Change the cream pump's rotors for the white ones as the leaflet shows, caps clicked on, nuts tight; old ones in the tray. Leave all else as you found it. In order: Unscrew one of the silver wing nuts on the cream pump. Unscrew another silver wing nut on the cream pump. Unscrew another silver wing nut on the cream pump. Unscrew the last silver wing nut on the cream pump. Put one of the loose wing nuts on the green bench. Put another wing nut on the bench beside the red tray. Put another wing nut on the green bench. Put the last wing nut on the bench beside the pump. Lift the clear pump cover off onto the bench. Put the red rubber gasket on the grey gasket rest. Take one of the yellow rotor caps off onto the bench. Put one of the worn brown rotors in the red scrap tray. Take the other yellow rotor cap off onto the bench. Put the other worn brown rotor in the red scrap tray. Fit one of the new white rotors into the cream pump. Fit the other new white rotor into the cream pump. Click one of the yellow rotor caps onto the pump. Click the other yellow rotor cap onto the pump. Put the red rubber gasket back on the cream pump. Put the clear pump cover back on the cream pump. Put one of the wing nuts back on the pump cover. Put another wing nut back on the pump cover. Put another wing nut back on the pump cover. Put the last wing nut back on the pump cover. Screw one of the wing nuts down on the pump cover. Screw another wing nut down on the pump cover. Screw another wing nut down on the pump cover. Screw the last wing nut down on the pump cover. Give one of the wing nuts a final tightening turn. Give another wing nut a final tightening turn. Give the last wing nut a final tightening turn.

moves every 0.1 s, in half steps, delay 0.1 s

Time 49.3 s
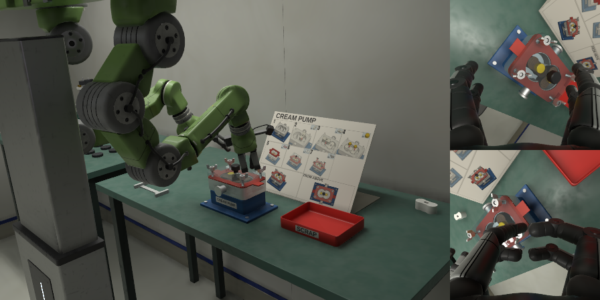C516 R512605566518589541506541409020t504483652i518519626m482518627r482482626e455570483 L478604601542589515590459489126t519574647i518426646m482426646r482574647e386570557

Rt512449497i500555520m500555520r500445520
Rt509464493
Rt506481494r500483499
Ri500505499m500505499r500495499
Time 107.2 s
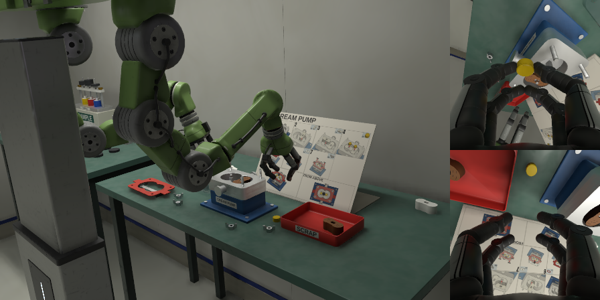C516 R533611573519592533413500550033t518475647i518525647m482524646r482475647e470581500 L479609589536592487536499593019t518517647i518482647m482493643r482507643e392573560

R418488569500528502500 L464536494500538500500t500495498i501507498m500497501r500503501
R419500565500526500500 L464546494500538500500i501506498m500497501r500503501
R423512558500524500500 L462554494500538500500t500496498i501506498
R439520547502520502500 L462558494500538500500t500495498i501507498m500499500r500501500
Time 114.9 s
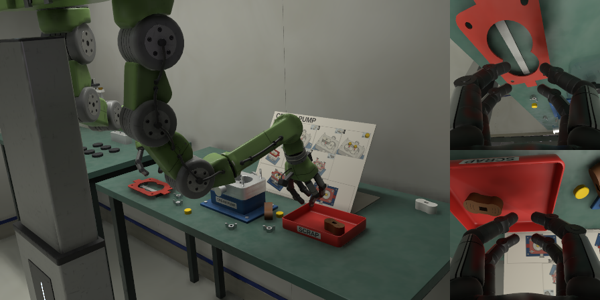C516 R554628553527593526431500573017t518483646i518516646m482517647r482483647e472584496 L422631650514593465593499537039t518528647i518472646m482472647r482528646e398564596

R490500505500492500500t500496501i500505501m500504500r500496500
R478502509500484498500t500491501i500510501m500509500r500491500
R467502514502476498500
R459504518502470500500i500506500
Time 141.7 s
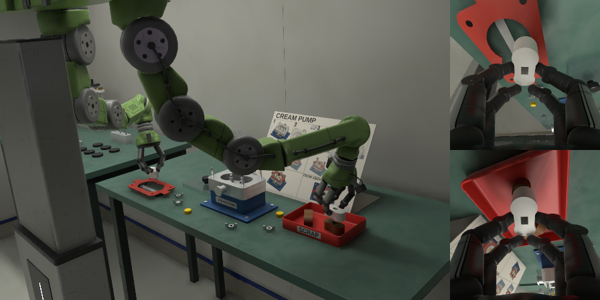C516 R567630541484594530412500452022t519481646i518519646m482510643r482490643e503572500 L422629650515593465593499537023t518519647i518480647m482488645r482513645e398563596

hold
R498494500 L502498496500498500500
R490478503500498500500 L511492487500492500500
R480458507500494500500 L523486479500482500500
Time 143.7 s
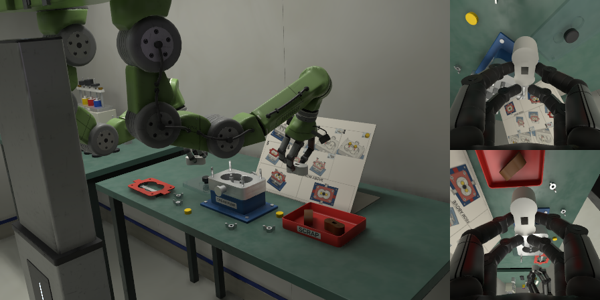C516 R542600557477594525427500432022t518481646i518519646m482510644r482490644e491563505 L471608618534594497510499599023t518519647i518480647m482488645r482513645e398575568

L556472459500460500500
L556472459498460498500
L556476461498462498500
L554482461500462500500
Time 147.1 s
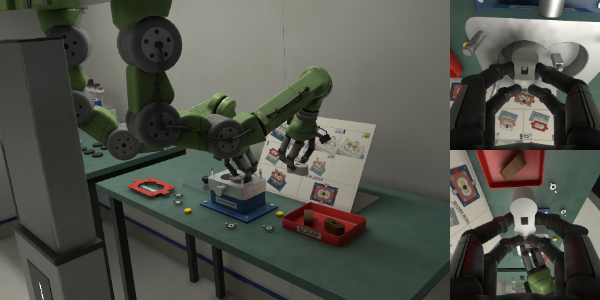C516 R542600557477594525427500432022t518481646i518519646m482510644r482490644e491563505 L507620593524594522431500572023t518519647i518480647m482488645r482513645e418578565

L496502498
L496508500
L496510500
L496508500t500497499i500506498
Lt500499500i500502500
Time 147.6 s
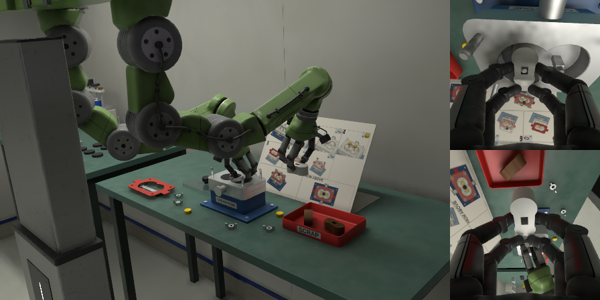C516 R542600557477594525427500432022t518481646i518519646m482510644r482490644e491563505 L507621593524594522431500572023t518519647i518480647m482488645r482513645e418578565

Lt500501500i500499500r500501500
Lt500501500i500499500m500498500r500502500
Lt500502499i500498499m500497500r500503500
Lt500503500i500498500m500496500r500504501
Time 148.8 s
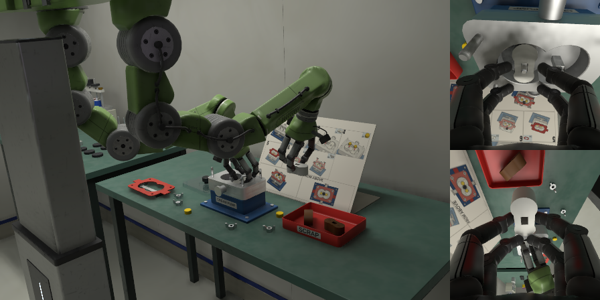C516 R542600557477594525427500432022t518481646i518519646m482510644r482490644e491563505 L507621593524594522431500572035t518525647i518474647m482474647r482529647e418578565

L498466500500502500500t500501500r500496500
L492468498500506500500m500502500r500495500
L484472497500512500500r500496499
L476478497500522500500
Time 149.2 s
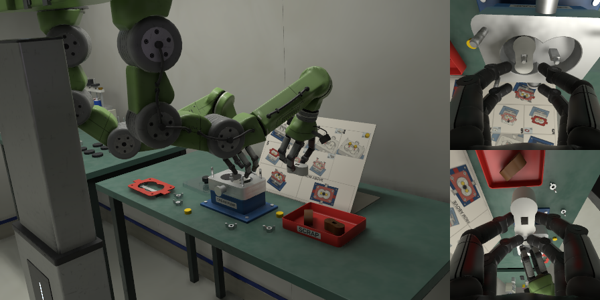C516 R542600557477594525427500432022t518481646i518519646m482510644r482490644e491563505 L507615593524594522432500574035t518525647i518474647m482473647r482528647e418577565

L470482496500530498500
L466484496500534498500
L462484496500536500500
L462484496502536500500
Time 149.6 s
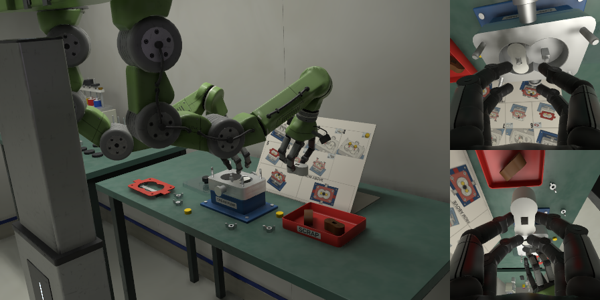C516 R542600557477594525427500432022t518481646i518519646m482510644r482490644e491563505 L500610592530594516452501588035t518526647i518474647m482474647r482526647e410578565

L462486494502536500500
L462488494500536500500
L462488496500536498500
L462488496500536498500
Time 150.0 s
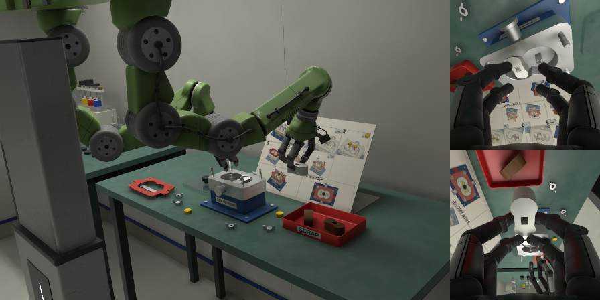C516 R542600557477594525427500432022t518481646i518519646m482510644r482490644e491563505 L493608591533594509474500596035t518526647i518474647m482474647r482526647e404578564

R494498502 L462488494500536500500
R483500511 L460494494500536500500
R467502526e484500505 L460498494500536500500e486500497
R452504541e476504509 L462506496500536500500
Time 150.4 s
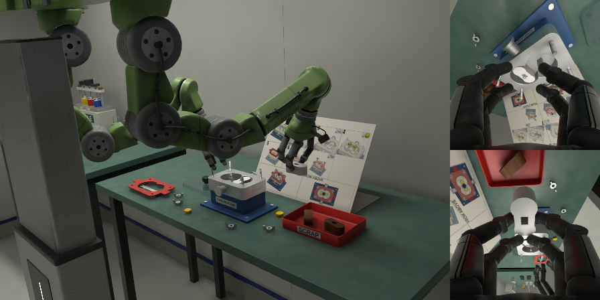C516 R540600559477594525427500432022t518481646i518519646m482510644r482490644e490563506 L485606590535594498504500600035t518526647i518474647m482474647r482526647e397578562

R439506553 L462514496500536498500
R431508562 L460524496500536498500
R428508566 L458530496500536500500
R426510566 L458540494500536500500e473488485
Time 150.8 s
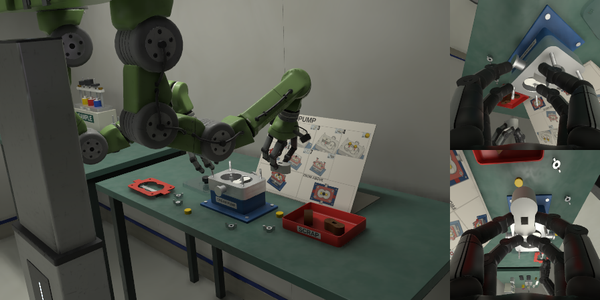C516 R529602569477594525427500432022t518481646i518519646m482510644r482490644e485566508 L478609589535593490528500596035t518526647i518474647m482474647r482526647e392578561

R426512566 L460548494500536500500
R428510566 L460562494500536500500
R428510566 L460574494498536500500
R426508566 L462576496500534498500
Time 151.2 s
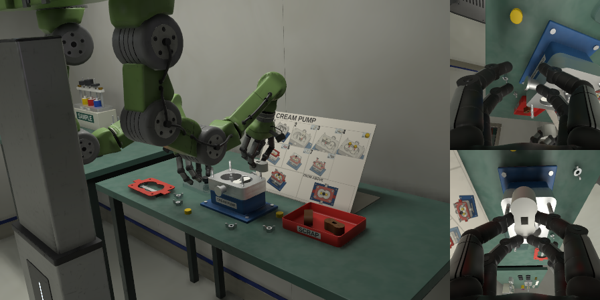C516 R514605584477594525427500432022t518481646i518519646m482510644r482490644e480570512 L469619588531593481552500585035t518526647i518474647m482474647r482526647e387577557

R425508564e483514527 L466572498500532498500
R433510558e486514529 L472558498500524500500e496506494
R443512551 L480540497500516500500
R464516534 L490518497
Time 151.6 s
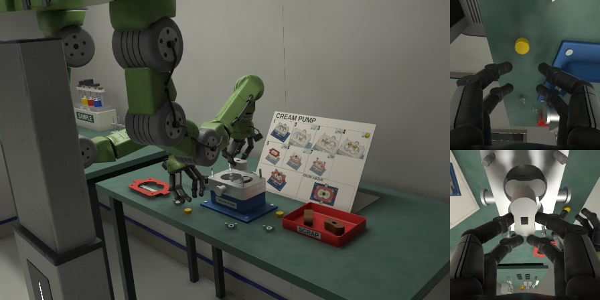C516 R497608599477594525427500432022t518481646i518519646m482510644r482490644e475573520 L462636587526593473572501570035t518526647i518474647m482474647r482526647e385579555

R483524513
R496518500 L500498498502500500500
hold
hold
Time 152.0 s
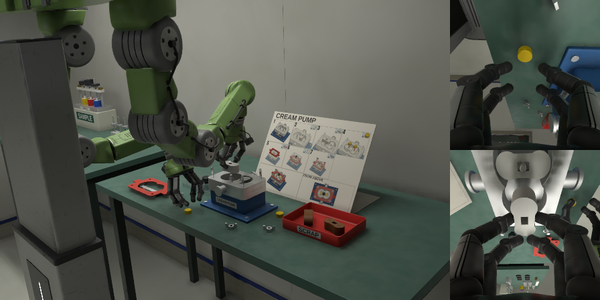C516 R493611603477594525427500432022t518481646i518519646m482510644r482490644e475574520 L461637587525593472573500568035t518526647i518474647m482474647r482526647e385579555

hold
hold
hold
L500500496
hold
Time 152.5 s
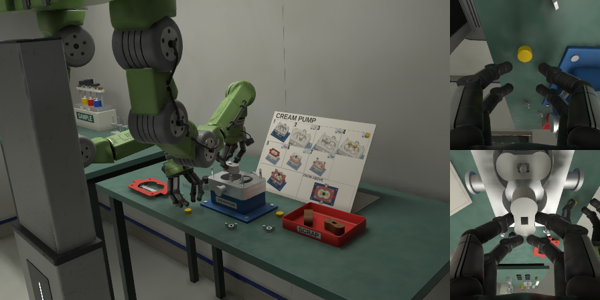C516 R493612603477594525427500432022t518481646i518519646m482510644r482490644e475574520 L461637587525593473573500568035t518526647i518474647m482474647r482526647e385579555

hold
L500498498
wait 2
R500504498498498500500 L500512498506500506500
R498510500498498502500 L498524498511500509500
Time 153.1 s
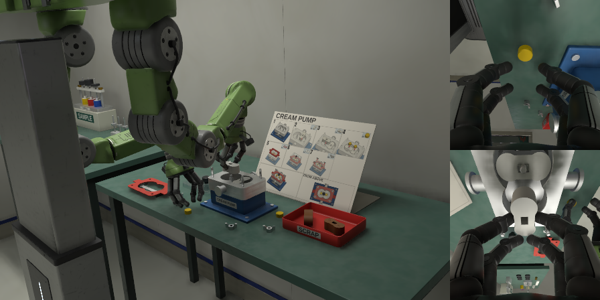C516 R493612602477594525427500432022t518481646i518519646m482510644r482490644e475574520 L461637587525593473573500568035t518526647i518474647m482474647r482526647e385580555

R498516500 L498528498508500508500
R500516498500500500500 L498528498t500497500i500503500m500504500r500497500
R500514498 L498522496t500494500i500505500m500506500r500492500
R498514498 L498512498i500505500m500506500r500494500
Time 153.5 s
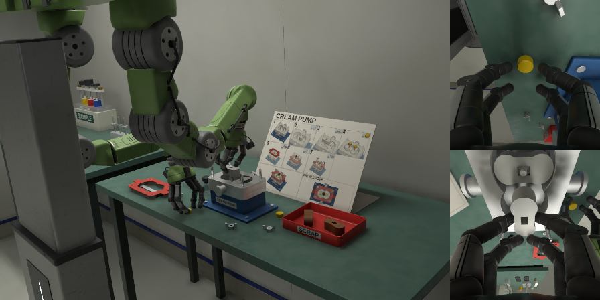C516 R493615603476594524427499431022t518481646i518519646m482510644r482490644e475574520 L461644587520595477573501568032t518524647i518476647m482476647r482524646e385580556

R498512498 L498506498t500494500i500505500m500506500r500495500
R498512496 Lt500495500i500505500m500505500r500495500
R500514498 Li500505500
R500516498 Lt501497499i500503499m500504498r500497499
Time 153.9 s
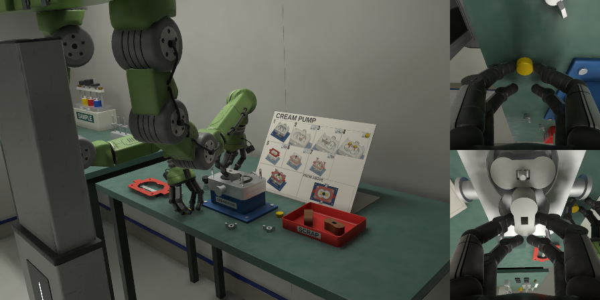C516 R493618602476594524427499431022t518481646i518519646m482510644r482490644e474575519 L461645587521595478573500568022t518518647i518480647m482483647r482517647e385581555

R500510498m500498498r500501499 Lt501492497i500511496m500511495r500491496
Lt500488495i500517493m500516493r500486494
Lt500490496i500515494m500512495r500489495
Ri500488496m500496498r500502499 Li500515495m500507498r500494498
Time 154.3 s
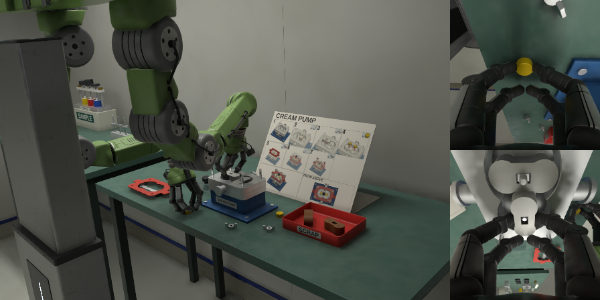C516 R493620603476594524427499431022t518481646i518519646m482510643r482490643e474576519 L461645587521595478573500568018t518516646i518482646m482494642r482507643e385581556

Rt500509497i500487495m500495498r500503499 Lt500491497i500513496m500503499r500497499
R498504498t500510497i500486495r500504499
R500510498 Lt500492497i500512496m500502499r500498499
R500510498 Li500511497m500501500r500499500
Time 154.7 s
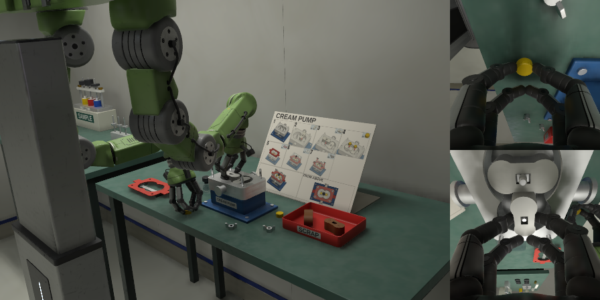C516 R493621603476594524427499431022t518481647i518519646m482509643r482491644e474576519 L461645587521595478573500568018t518516646i518482646m482495643r482508643e385581555

R500506496t500507498i500490497m500497499r500502499 L498500496
Rt500502499i500497499m500499499r500501499 L498496496t500493498i500510497m500501500r500499500
Rt500499500i500501500m500501500r500499500 L498490498m500501500r500499500
Rt500499500i500501500m500502500r500498500 L500482498t500496499i500507498m500497501r500503501
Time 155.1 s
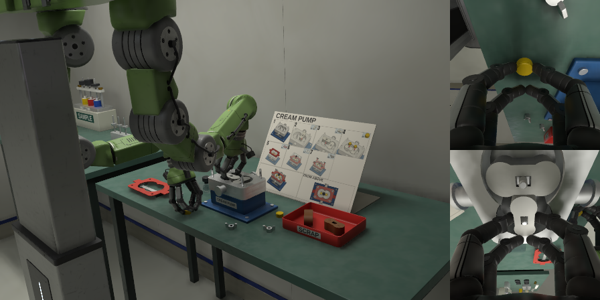C516 R493622603476594524427499431024t518480647i518520646m482509643r482490643e474576519 L461644587521595478573500568019t518517646i518482646m482494643r482508644e385581555

Rt500498500i500502500m500503500r500498500 L500476498t500497499i500505499m500495502r500504502
Rt500498500i500503500m500503500r500497500 L500474498
Rt500496500i500505500m500504501r500495501 L500476498
R498500498i500506500r500496500 L500484498r500501500
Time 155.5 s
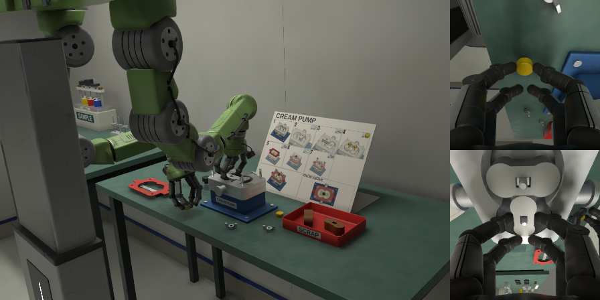C516 R493622602476594524427499431027t518477647i518520646m482512643r482488644e474576519 L461640587521595478573500568020t518517647i518481647m482490645r482512645e384580555

Rt500499499i500506500
R498500498t500501500i500506501m500501500r500499500
Rt500501500i500507501
hold
R498492496i500507501
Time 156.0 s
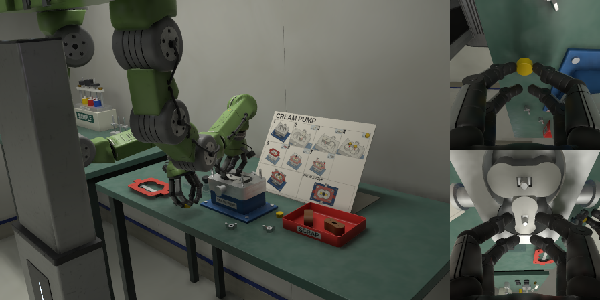C516 R493622603476594524427499431031t518476647i518522645m482515644r482484644e474576519 L461638587521595478573500568020t518517647i518481647m482489645r482512645e385580555

R496484496
R498472498i500506501
R500464498t500499500i500505501m500505501r500496501
R508460494i500499501m500508502r500493502
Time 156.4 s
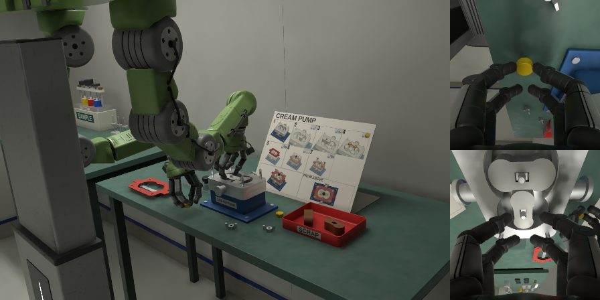C516 R493618602476594524427499431037t518476647i518529646m482515644r482484644e474576519 L461638586521595478573500568020t518517647i518481647m482489645r482512645e385580555

R517462485i500496500m500508502r500492502 L500496498
R536462470m500506502 L508480500
R556464455500500502500m500504501r500496501 L518460503
R567466446502500502500 L528440506
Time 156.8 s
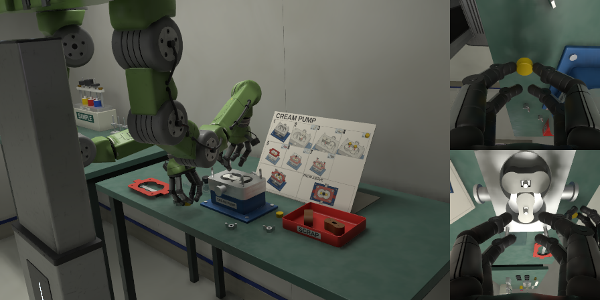C516 R499610598476594524427499431035t518475647i518526647m482523646r482476646e476574519 L462635587521595477573500568020t518517647i518481647m482489645r482512645e385579556

R575472442 L536422506
R577488438500500502500 L538412508
R575508440m500501500 L543408510
R565538446502498500500 L551414513
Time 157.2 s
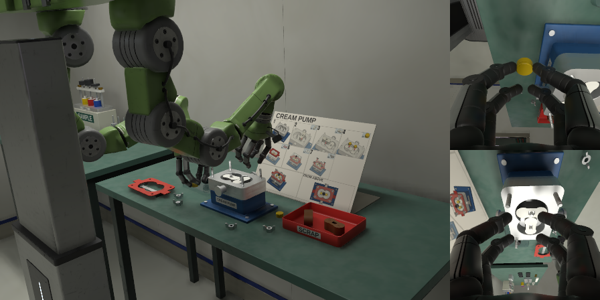C516 R515606586475593526427499432035t518475647i518526647m482525646r482475647e481571514 L470619589521595478573500569020t518517647i518481647m482489645r482512645e392576560

R554564453502498500500 L563426517
R540582464 L577454520
R529588476 L589484523
R521588483 L590510525500502500500
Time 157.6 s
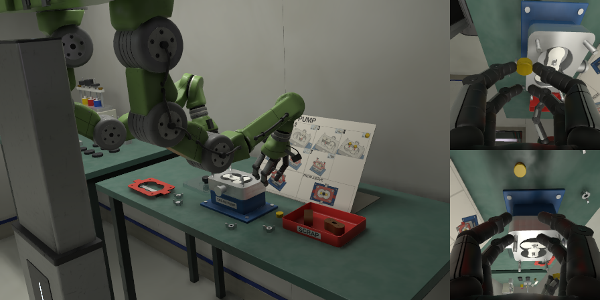C516 R526623576474593526428499431035t518475647i518526647m482525646r482475647e485575510 L487606593520595477573501568020t518517647i518481647m482489645r482512645e410570571

R517580485 L579524524
R511562487 L549532513
R507542490502502498500 L520532505t500496499i501506498m500501500r500499500
R502520494 L502520500t500495498i501507497m500502499r500499499
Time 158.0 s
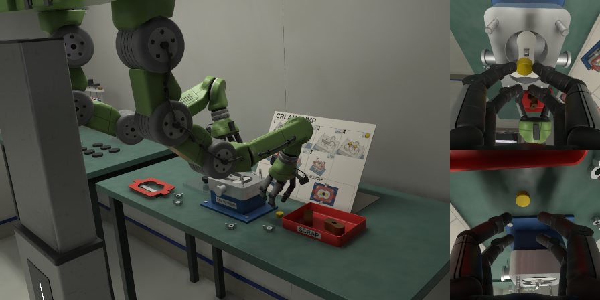C516 R530637574474593526428499431035t518475647i518526647m482526646r482475647e485578509 L500612597519595477574501568020t518517647i518481647m482489645r482512645e420570575

L498506498i501507498
Lt500495499i501506499m500501500
Lt500496499i501506499r500500501
R500500500 Li501506498m500499501
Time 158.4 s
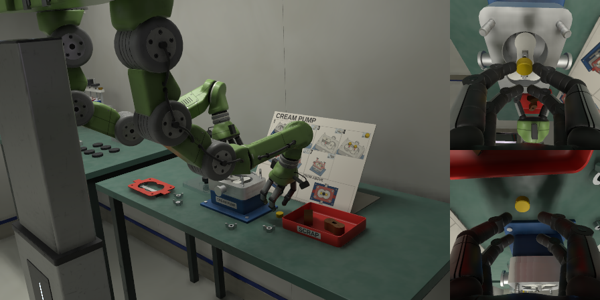C516 R530638574474593527427500431035t518475647i518526647m482526646r482475647e485578508 L500613597520595477574500568020t518517647i518481647m482491645r482511644e420571575

L498500500i501506498
L496500500
R498498500
Lt500497499i501505498m500499500r500501500
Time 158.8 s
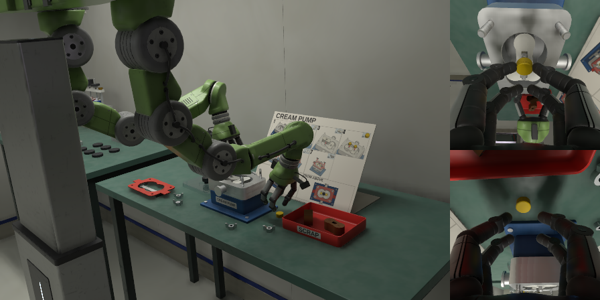C516 R530638574474593527427500431035t518475647i518526647m482526646r482475647e485578509 L500613597520595477574500568020t518517647i518481647m482490645r482511645e420571575

Li501504499m500498500r500502500
Lt500498499i501503499r500503500
Li501504499
R500506500498500498500 L498502500t500496499i501506498m500501500r500499500
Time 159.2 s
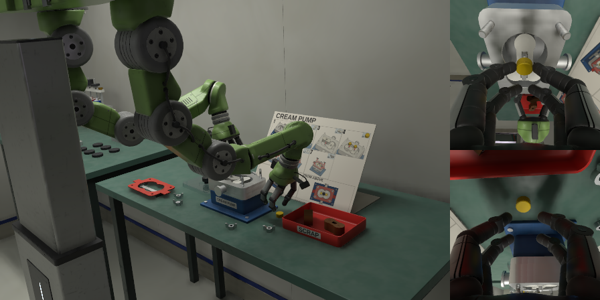C516 R530638574474593527427500431035t518475647i518526647m482526646r482475647e485578509 L499613597520595477574500568020t518517647i518481647m482489645r482513645e420571575

R500518500496500496500 L496508500i501506498
R498526502496500496500 L496510500i501506498
R498528500 L496512500i501506498
R498524498t500505500i500494500m500495500r500505500 L496512500i501506498
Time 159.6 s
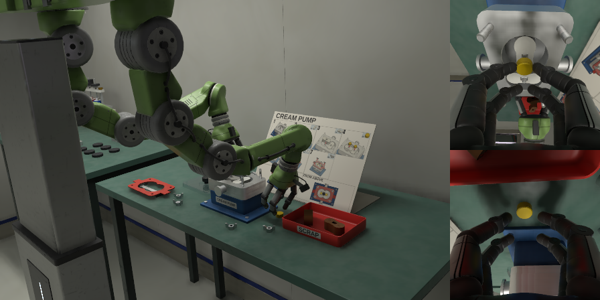C516 R530643574476594524427499431035t518475647i518526647m482526646r482475647e486578510 L499616597520595477574500568020t518517647i518481646m482490645r482512645e419571575

R500516498i500490500m500490500 L498512500
R498508498t500505500i500495500m500494500r500505500 L498508498i501505499
Rt500505500i500495500m500495500r500505500 L498506498i501505499r500501500
Rt500505500i500496500m500497500r500505500 L498504500t500498499i501502499
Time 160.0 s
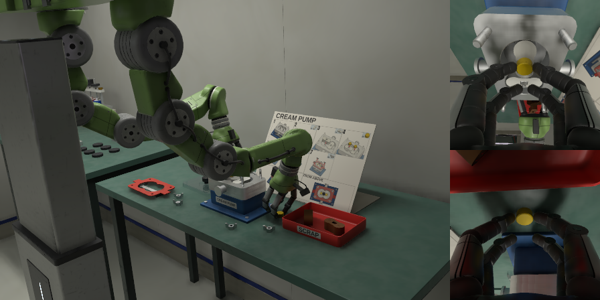C516 R531645574476594525427500431023t518480647i518519646m482518646r482480647e486579510 L499618597520595478574500568020t518517647i518481647m482490645r482512645e419572575

Rt500504498i500494498m500494498r500506498 Lt500501500i500500499r500499500
Rt500511496i500483494m500484494r500515494 Li500499500m500499500r500501500
Rt500517492i500474488m500477489r500522489 Lt500502500i500499500m500498500r500502500
Rt500515494i500477490m500483492r500517492 Lt500502500i500498500m500497500r500503500
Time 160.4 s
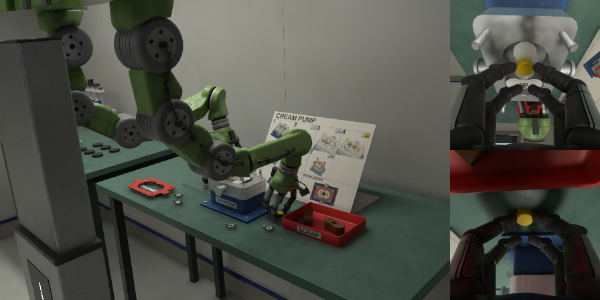C516 R531645574476594525427500431019t518483646i518517646m482508643r482491643e486579510 L499618597520595477574500568022t518518647i518480646m482489645r482512645e419572575

Ri500479491m500490496r500510496 Lt500503500i500497500m500496500r500504500
Rt500513495i500481493m500492497r500508497 Lt500507500i500492500m500488501r500510501
Rt500513496m500493498r500507498 Li500494500m500488501r500510501
Rt500512496i500483494m500494498r500506498 Li500497500m500490501r500508501
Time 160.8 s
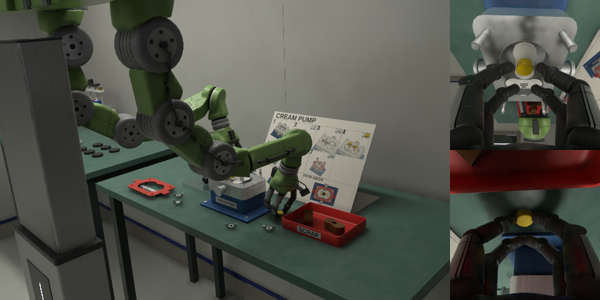C516 R531645574477594525427500431017t518483646i518516646m482505642r482493642e486579510 L499618597520595477574500568032t518524647i518475647m482482646r482519646e419572575

R496504498t500511496i500484494m500495498r500505498
Rt500510496i500486495m500497498r500503498 Lr500502500
Rt500508497i500488496m500498499r500502499
Ri500489497m500499500r500501500 Lm500499500r500501500
Rt500507498m500499500r500501500
Rm500499500 Lt500500499
Ri500490497m500500499r500501500
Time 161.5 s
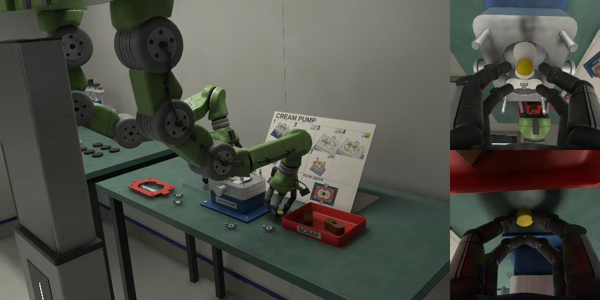C516 R531645574477594525427500431018t518483646i518517646m482506643r482492643e486579510 L499618597520595478574500568037t518526647i518474646m482474646r482525646e419572575

R496502498r500499500
R496498498t500506498i500491497m500501500
R496490498 L500494498
R498478498i500492498m500502501r500499501 L500484494
R498472498t500504499i500495499m500504502r500496502 L498478494
R498472498 L496478496
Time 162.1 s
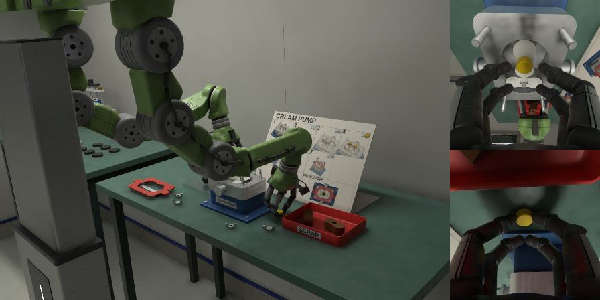C516 R531642574476594525427500431019t518483646i518517646m482508643r482491644e485578509 L499616597520595477574500568037t518526646i518474646m482474646r482525646e419572575

R498480500 L496484498
R498490500
hold
L500498500
